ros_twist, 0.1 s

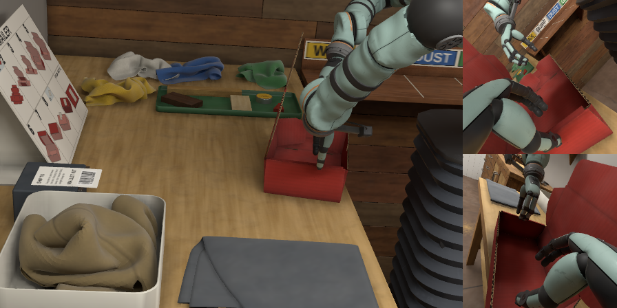R 364 -111 122, -12 29 -95, 68 72 13, 51, tips 13 8 105, 18 71 105, 3 72 106. L 412 98 92, -3 -20 -98, 3 98 -20, 35, tips 13 -13 105, 19 -61 105, 7 -60 106. Base. Camera 615 1386 645, -2 -92 -40, -100 -1 7

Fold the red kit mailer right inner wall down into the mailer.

right_twist: {linear: {x: -0.041, y: -0.159, z: 0.006}, angular: {x: 0.25, y: -0.46, z: -0.08}}
right_gripper: {position: 0.052}
right_thumb: {thumb_x: 0.000, thumb_y: 0.000, thumb_z: 0.000}
right_index: {index_x: 0.000, index_y: 0.000, index_z: 0.000}
right_middle: {middle_x: 0.000, middle_y: 0.000, middle_z: 0.000}
left_twist: {linear: {x: 0.000, y: -0.055, z: 0.055}, angular: {x: -0.17, y: 0.24, z: 0.50}}
left_gripper: {position: 0.059}
left_thumb: {thumb_x: 0.000, thumb_y: 0.000, thumb_z: 0.000}
left_index: {index_x: -0.015, index_y: -0.012, index_z: -0.001}
left_middle: {middle_x: -0.027, middle_y: -0.029, middle_z: 0.001}
cmd_vel: {linear: {x: 0.000, y: 0.000}, angular: {z: 0.00}}
